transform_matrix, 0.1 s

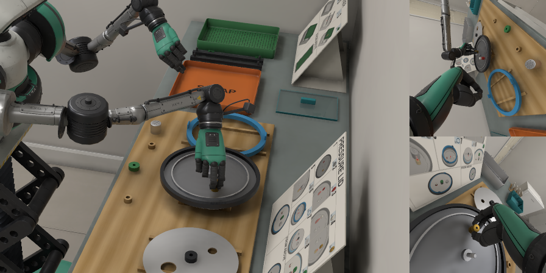R 627 -52 95, 1 0 -100, 25 -97 1, 12, tips 14 33 124, 24 61 126, 6 60 125, -10 42 56, -22 41 51. L 460 302 216, 63 13 -77, -20 98 0, 0, tips 12 -41 123, 17 -49 125, 7 -45 63, -10 -43 56, -22 -42 51. Base. Camera 781 -1452 1149, -11 83 -55, 98 17 6
right matrix: 0.969 0.248 0.008 0.627 0.248 -0.969 -0.003 -0.052 0.007 0.005 -1.000 0.095; gripper: 0.012; thumb: 0.014 0.033 0.124; index: 0.024 0.061 0.126; middle: 0.006 0.060 0.125; ring: -0.010 0.042 0.056; little: -0.022 0.041 0.051
left matrix: -0.752 -0.198 0.629 0.460 -0.149 0.980 0.131 0.302 -0.643 0.005 -0.766 0.216; gripper: 0.000; thumb: 0.012 -0.041 0.123; index: 0.017 -0.049 0.125; middle: 0.007 -0.045 0.063; ring: -0.010 -0.043 0.056; little: -0.022 -0.042 0.051
base: 0.000 0.000 0.000

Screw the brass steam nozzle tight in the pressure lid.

right matrix: 0.966 0.257 0.007 0.626 0.257 -0.966 -0.003 -0.051 0.006 0.005 -1.000 0.096; gripper: 0.000; thumb: 0.018 0.045 0.121; index: 0.023 0.051 0.123; middle: 0.006 0.056 0.124; ring: -0.011 0.042 0.056; little: -0.021 0.041 0.052
left matrix: -0.751 -0.198 0.629 0.460 -0.149 0.980 0.131 0.301 -0.643 0.005 -0.766 0.216; thumb: 0.018 -0.067 0.112; index: 0.022 -0.025 0.111
